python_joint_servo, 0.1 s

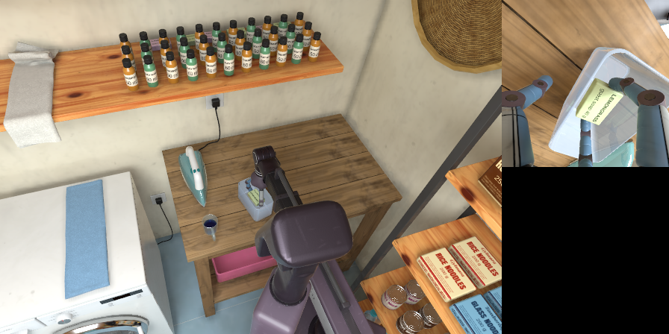R joints -45 103 84 0 -90 -102, 494 443 68, 0 0 -100, -84 54 0, 88, tips 0 -63 147, 44 22 147, -37 22 147. Torso joints 674. Camera -288 156 1250, 59 25 -77, 44 -90 4
arm.servo_j([-0.785, 0.103, 0.084, -0.003, -1.567, -1.781])
arm.gripper.move(0.088)
arm.move_thumb(0.000, -0.063, 0.147)
arm.move_index(0.044, 0.022, 0.147)
arm.move_middle(-0.037, 0.022, 0.147)
torso.move(0.674)

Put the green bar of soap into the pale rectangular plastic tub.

arm.gripper.move(0.073)
arm.move_thumb(0.000, -0.062, 0.147)
arm.move_index(0.035, 0.021, 0.146)
arm.move_middle(-0.027, 0.021, 0.145)
torso.move(0.646)
